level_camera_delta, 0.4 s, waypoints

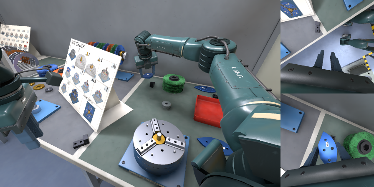R 41 317 660, 13 93 35, 97 -20 16, 57. L -248 257 188, 0 100 0, 37 0 -93, 22. Base. Head -37 34. Camera 408, 0 57 82, 100 0 0

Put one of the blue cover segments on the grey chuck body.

R524476423473442493490 L500500500500500500500 B500500500
